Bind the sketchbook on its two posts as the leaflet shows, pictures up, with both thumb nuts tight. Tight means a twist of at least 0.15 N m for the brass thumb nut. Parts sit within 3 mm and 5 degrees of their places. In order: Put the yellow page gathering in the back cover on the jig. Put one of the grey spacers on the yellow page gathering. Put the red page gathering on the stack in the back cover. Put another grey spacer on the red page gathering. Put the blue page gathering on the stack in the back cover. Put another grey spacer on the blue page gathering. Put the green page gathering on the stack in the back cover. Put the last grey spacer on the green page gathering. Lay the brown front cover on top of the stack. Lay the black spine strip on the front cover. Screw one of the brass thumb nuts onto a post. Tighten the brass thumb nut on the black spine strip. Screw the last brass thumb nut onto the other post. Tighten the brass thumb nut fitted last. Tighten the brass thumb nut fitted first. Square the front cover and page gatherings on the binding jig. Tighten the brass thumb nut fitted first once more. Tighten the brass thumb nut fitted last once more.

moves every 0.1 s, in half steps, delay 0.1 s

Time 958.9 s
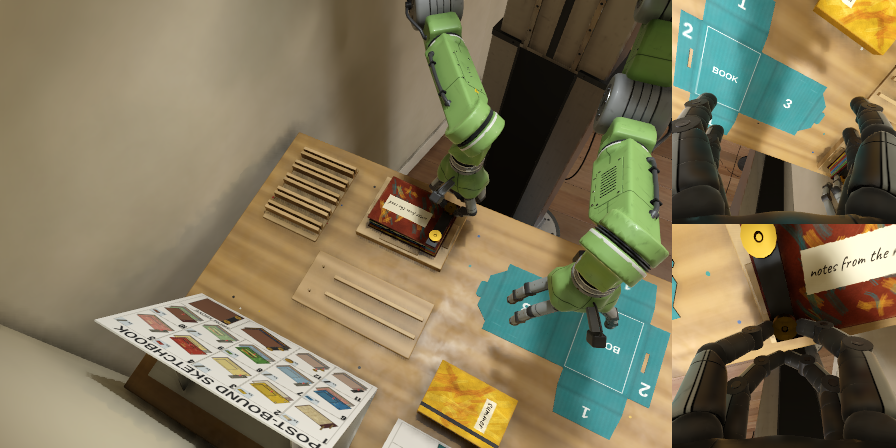C562 R538740382501600500429501570017t517485646i518518646m482505646r482495645e529678457 L570715314500600499400500506126t518574647i518426647m482426647r482574647e599673383

R503498501498506501500i498469484
Ri498469484
Ri498469484
Ri498469484
Ri498469484
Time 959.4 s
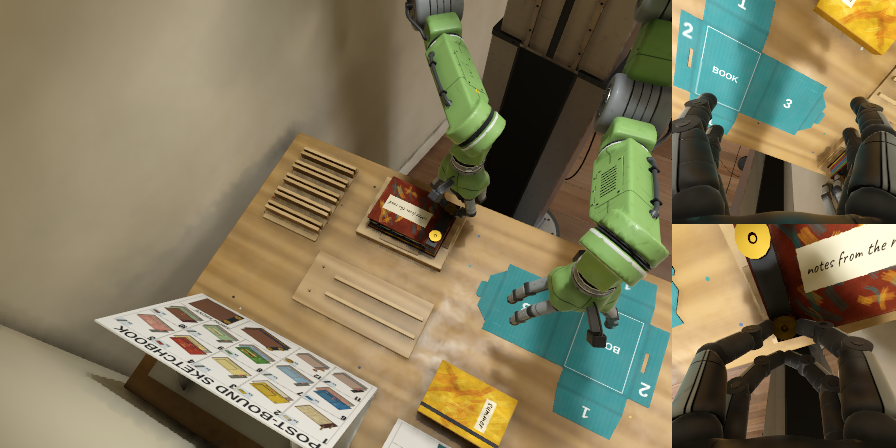C562 R539740382501600500432501574017t518485646i518518646m482505646r482495645e529678457 L570715314500600499400500506126t518574647i518426647m482426647r482574647e599673383

Ri498469484
Ri498469484
Ri498469484
Ri498469484
Ri498469484
Ri498469484
Ri498469484
Ri498469484
Ri498469484
R503498501500508500500i498469484
R502498499500514500500i498469484
R502498499500512500500i498469484
Ri498469484
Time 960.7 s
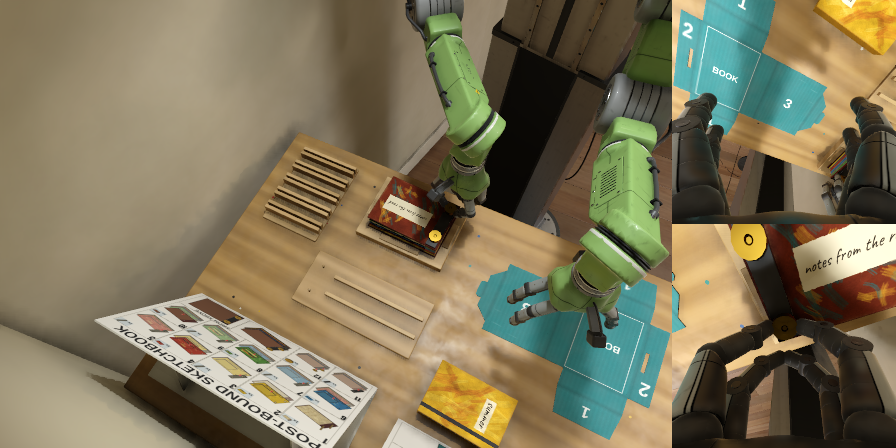C562 R539740382501600500436501577017t518485646i518518646m482505646r482495645e529678457 L570715314500600499400500506126t518574647i518426647m482426647r482574647e599673383

Ri498469484
Ri498469484
Ri498469484
R503498501500508500500i498469484
R502498499500516500500i497469484
R502498499500516500500i497469484
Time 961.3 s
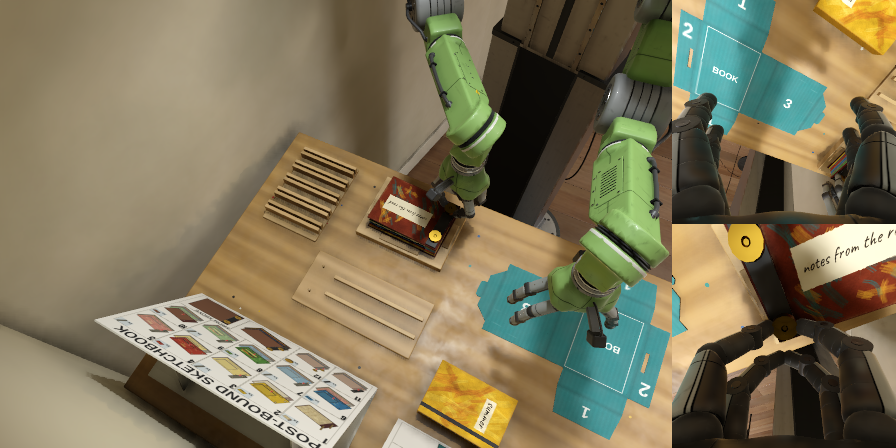C562 R539740382501600500439500579017t518485646i518518646m482505646r482495645e529678457 L570715314500600499400500506126t518574647i518426647m482426647r482574647e599673383

Ri497468484
Ri497468484
Ri497468484
Ri497468483
Ri497468483
Ri497468483
Ri497468483
Ri497468483
Ri497468483
Ri497468483
Ri497468483
Ri497468483
Ri497468483
Ri496468483
Ri496468483
Ri496468483
Ri496468483
Ri496468483
Ri496468483
Rt501511496i498483493m500484492r500516492
Rt500499500i500499500m500499500r500501500
Ri500501500m500501500r500499500
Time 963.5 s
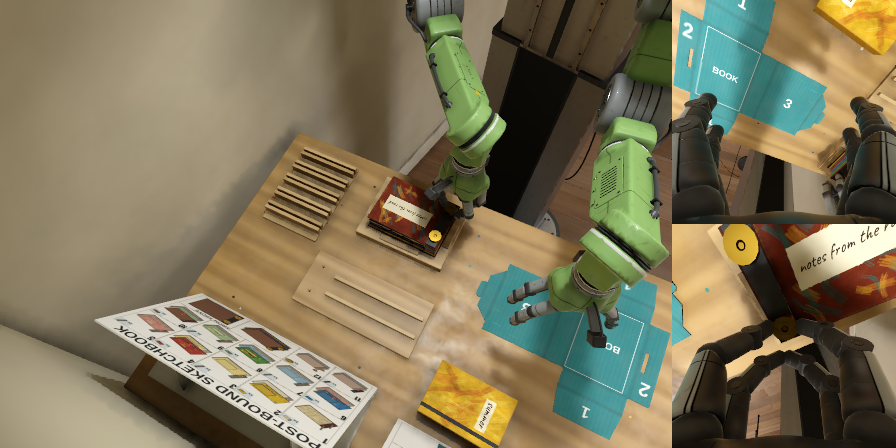C562 R539740381501600500443500582019t517484646i518519646m482505646r482495646e529679457 L570715314500600499400500506126t518574647i518426647m482426647r482574647e599673383

Rt500499500i500501500m500501500r500499500
Rt500499499i500501499m500501499r500499499
Rt500498499i500501499m500502499r500498499
Rt501491500i500508500m500513500r500487500
Rt501486501i500515500m500521501r500479501
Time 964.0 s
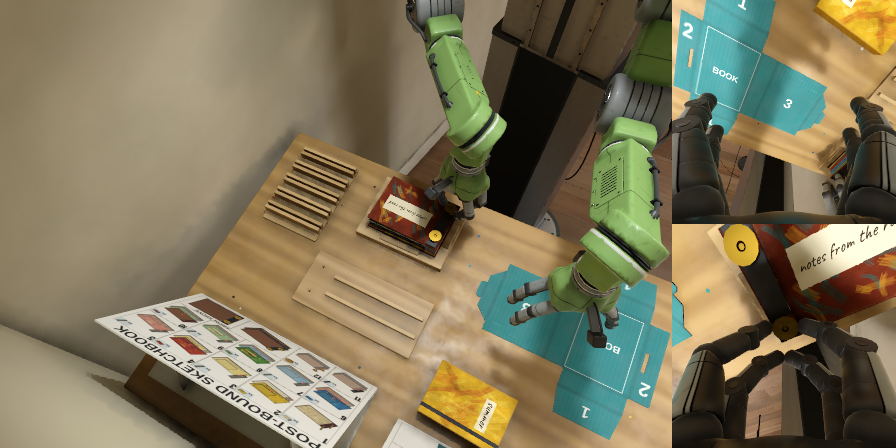C562 R539740381501600500443500582024t517481646i518522646m482508646r482492646e529679456 L571715314500600499400500506126t518574647i518426647m482426647r482574647e599673383

Rt501486501i500514500m500522501r500478501
Rt500492500i500508500
Rt500498500i500501500
Ri500498500r500497500
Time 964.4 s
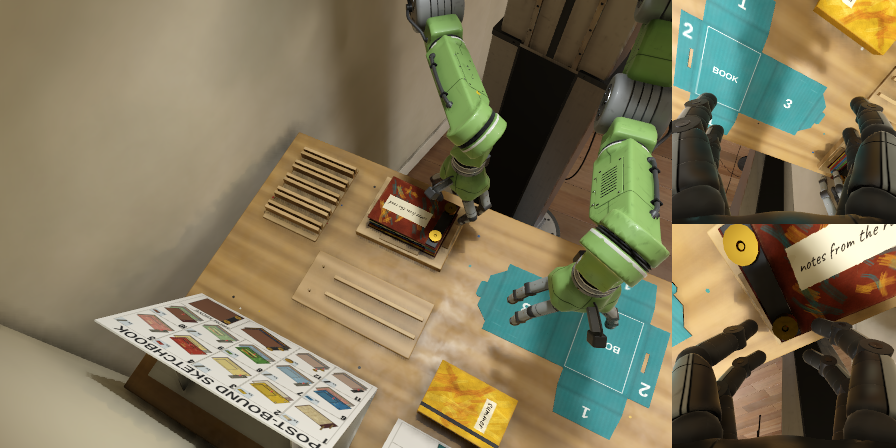C562 R539740381501600500444500583053t518466647i518535646m482530647r482470647e529679456 L571715314500600499400500506126t518574647i518426647m482426647r482574647e599673383

hold
hold
R501490502t500494500i500505500m500507500r500493500
R501476502t500489500i500511500m500512500r500488500
R503458503t500484500i500516500m500516500r500484500
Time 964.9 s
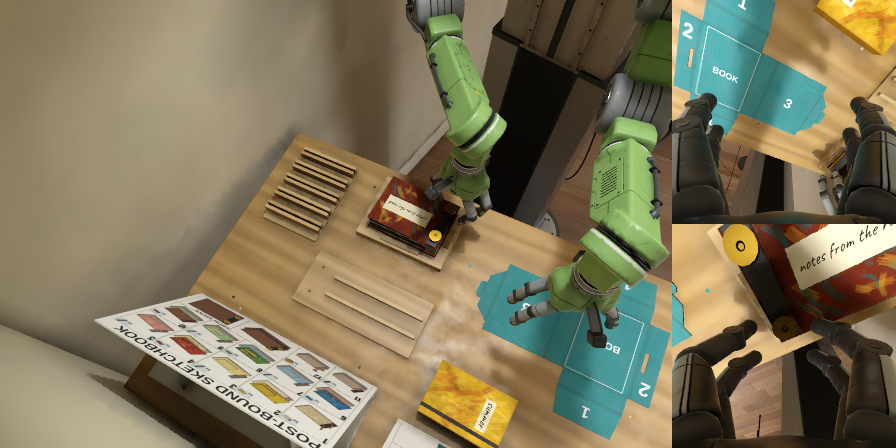C562 R539739381501600500444500583053t518465647i518535646m482534647r482466647e529679457 L571715314500600499400500506126t518574647i518426647m482426647r482574647e599673383

R500446504t500483500i500518500m500518500r500482500
R482446508t500483500i500518500m500518500r500482500
R459454511t500484500i500518500m500518499r500482499
R443462513t500483500i500518500m500518500r500482500
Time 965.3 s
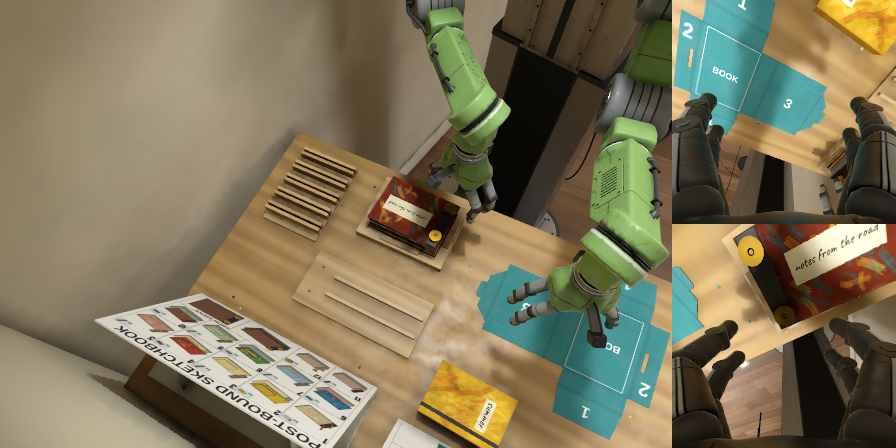C562 R538730382501600499443501582095t518444647i518555647m482555647r482445647e529676457 L571715314500600499400500506126t518574647i518426647m482426647r482574647e599673383

R436464513501500502500t500489501i500513500m500514500r500486500
R436464513t500492500m500507500r500493500
R436464513
R437466515t500499499
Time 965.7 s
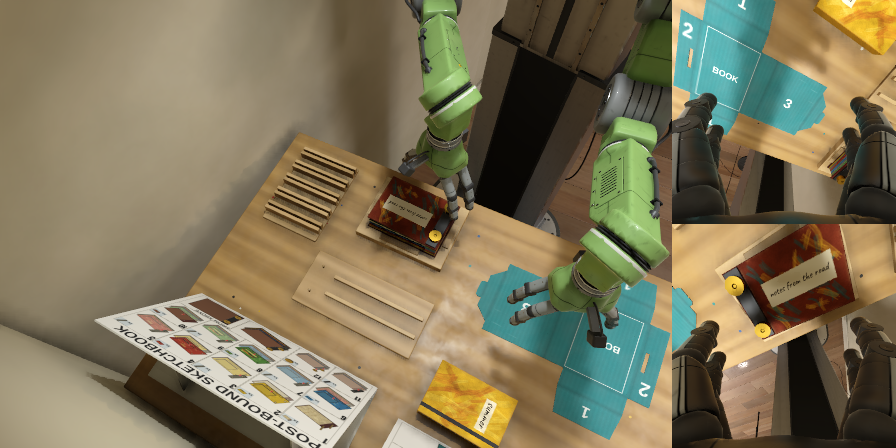C562 R526722384501600499444501583126t518427647i518574647m482574647r482426647e529673459 L570715314500600499400500506126t518574647i518426647m482426647r482574647e599673383

R437468520
R439468519
R440470518
R440468516
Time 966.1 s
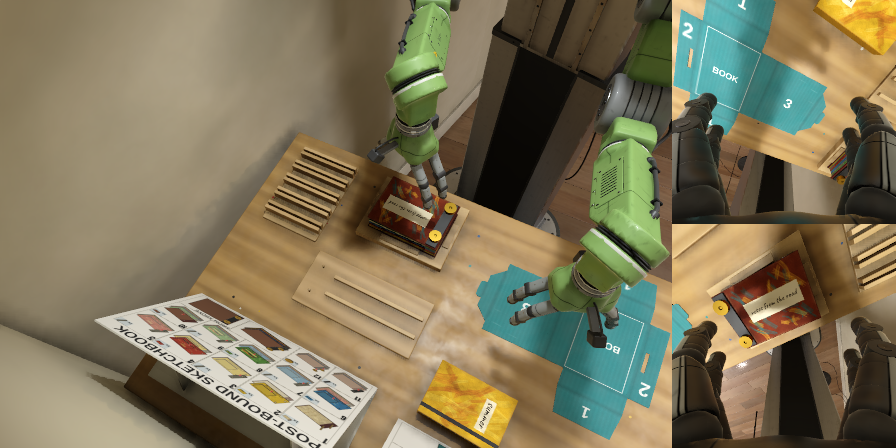C562 R512715387501600499443501582126t518426646i518574647m482574647r482426647e530669460 L571715314500600499400500506126t518574647i518426647m482426647r482574647e599673383

R438468517
R438466517
R443466515
R457472511
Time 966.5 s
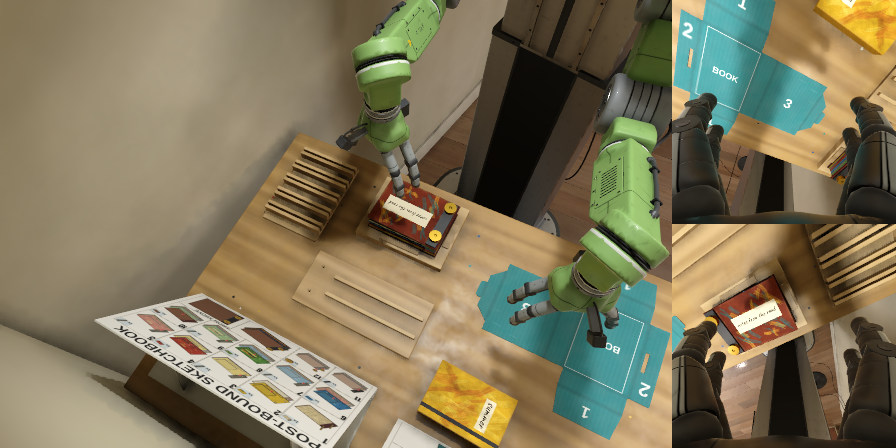C562 R500709390501600500443501582126t518426646i518574647m482574647r482426647e529665458 L570715314500600499400500506126t518574647i518426647m482426647r482574647e599673383

R473482509
R489490505
hold
hold
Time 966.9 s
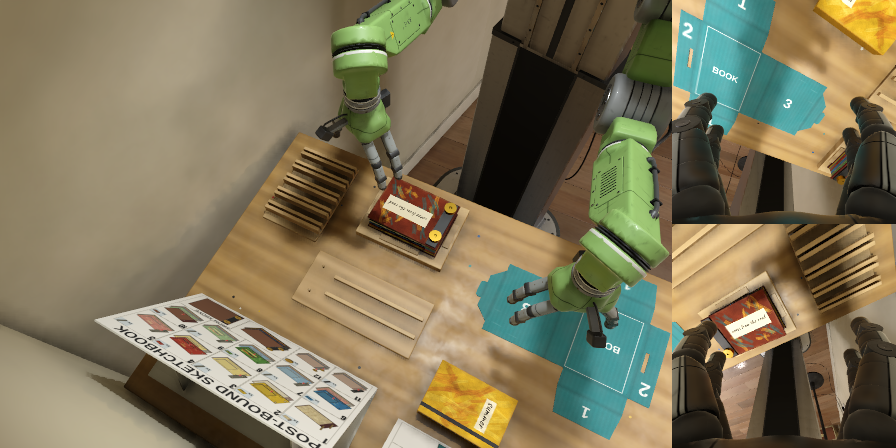C562 R493705392501600500444501583126t518426646i518574647m482574647r482426647e529662456 L570715314500600499400500506126t518574647i518426647m482426647r482574647e599673383

hold
hold
hold
hold
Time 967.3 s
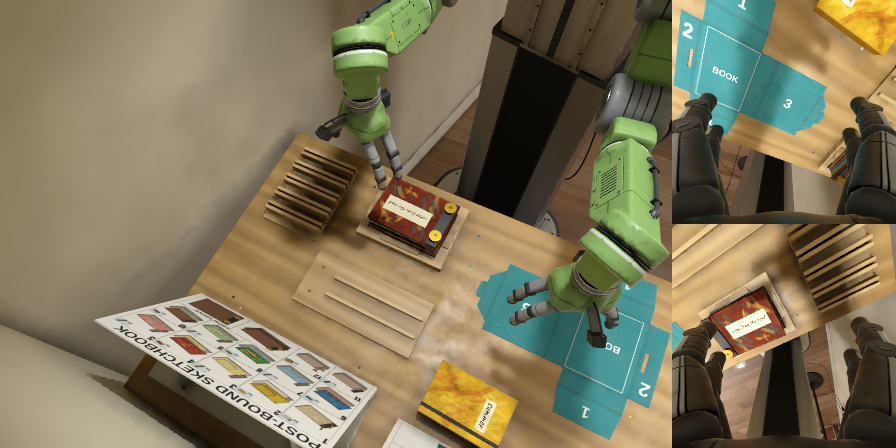C562 R493705391500600500444500583126t518426646i518574647m482574647r482426647e528662456 L570715314500600499400500506126t518574647i518426647m482426647r482574647e599673383

hold
hold
hold
hold
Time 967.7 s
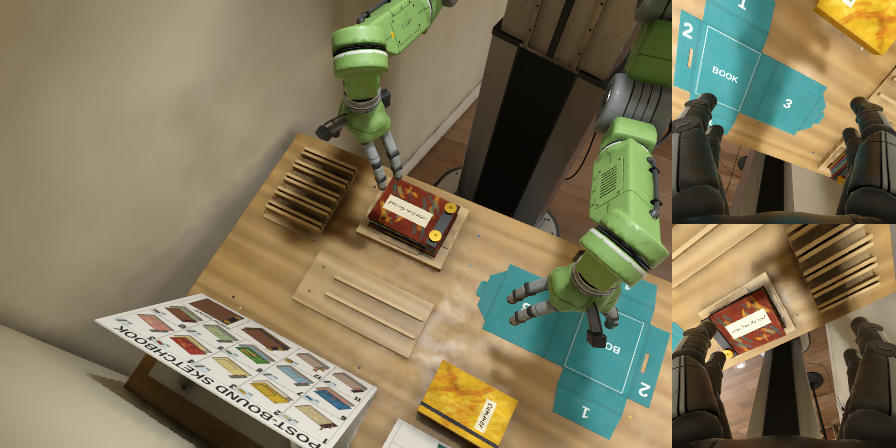C562 R493705391500600500444500583126t518426646i518574647m482574647r482426647e528662456 L570715314500600499400500506126t518574647i518426647m482426647r482574647e599673383

hold
hold
hold
hold
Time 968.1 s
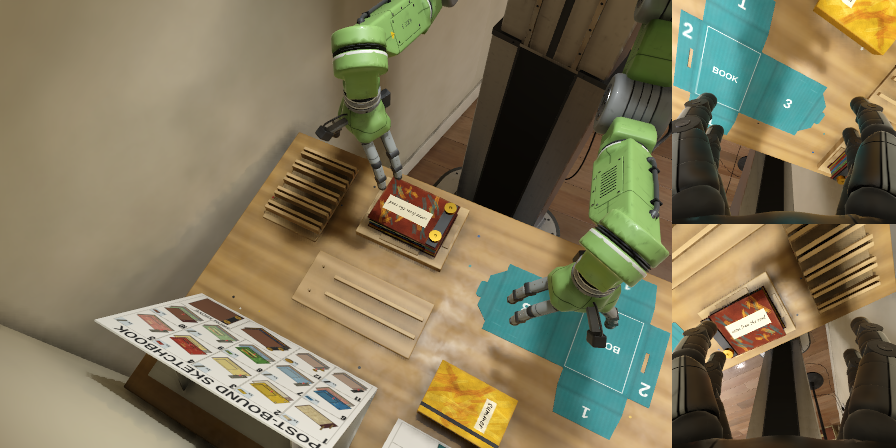C562 R493705391500600500444500583126t518426646i518574647m482574647r482426647e528662456 L570715314500600499400500506126t518574647i518426647m482426647r482574647e599673383

done
